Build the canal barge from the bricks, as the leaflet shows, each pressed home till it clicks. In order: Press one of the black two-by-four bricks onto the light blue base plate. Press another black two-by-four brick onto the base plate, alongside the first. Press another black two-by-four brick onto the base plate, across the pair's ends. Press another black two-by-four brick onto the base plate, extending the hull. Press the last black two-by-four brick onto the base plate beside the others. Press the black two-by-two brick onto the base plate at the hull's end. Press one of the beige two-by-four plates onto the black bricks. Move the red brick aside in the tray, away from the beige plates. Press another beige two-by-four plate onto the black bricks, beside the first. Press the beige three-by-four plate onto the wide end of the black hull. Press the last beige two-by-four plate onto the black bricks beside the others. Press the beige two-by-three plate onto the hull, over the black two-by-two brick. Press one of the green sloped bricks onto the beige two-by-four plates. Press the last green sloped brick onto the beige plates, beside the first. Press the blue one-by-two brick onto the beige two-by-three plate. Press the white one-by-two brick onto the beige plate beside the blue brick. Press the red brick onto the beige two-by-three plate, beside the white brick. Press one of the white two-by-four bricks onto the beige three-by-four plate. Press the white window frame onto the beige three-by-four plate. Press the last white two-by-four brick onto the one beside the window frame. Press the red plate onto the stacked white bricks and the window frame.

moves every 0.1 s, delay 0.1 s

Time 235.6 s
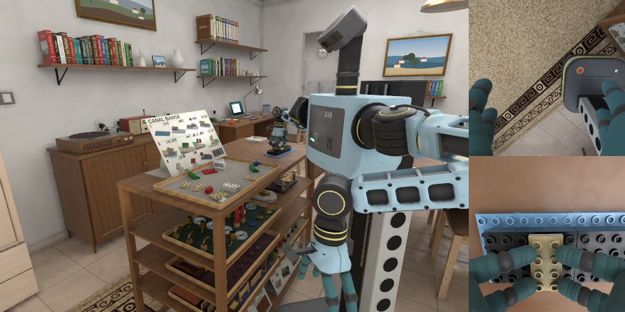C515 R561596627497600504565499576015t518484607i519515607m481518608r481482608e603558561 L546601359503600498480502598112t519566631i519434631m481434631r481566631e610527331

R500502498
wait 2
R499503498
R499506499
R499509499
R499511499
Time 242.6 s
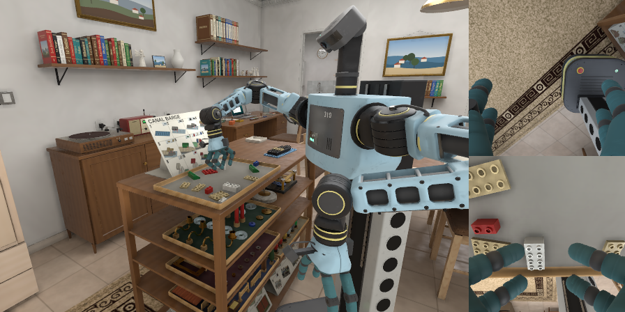C515 R485584501521597489554498584038t519472612i519527611m481527611r481473612e522510562 L546601359503600498480502598112t519566631i519434631m481434631r481566631e610527331

R481507458
R483508464498500500500
R485509469498500500500
R488510475
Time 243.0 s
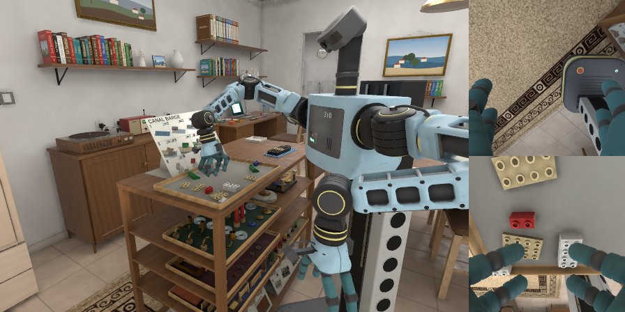C515 R480586487522597487554499584038t519472612i519527611m481527611r481473612e512504547 L546601359503600498480502598112t519566631i519434631m481434631r481566631e610527331

R490510481
R493509487
R495508492
hold
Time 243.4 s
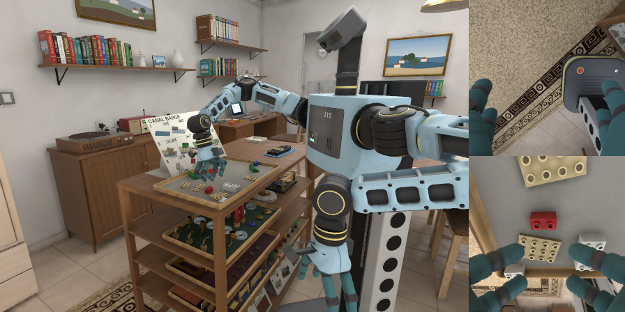C515 R478588483523596486554500584038t519472612i519527611m481527611r481473612e509504543 L546601359503600498480502598112t519566631i519434631m481434631r481566631e610527331

hold
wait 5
R498502500
hold
hold
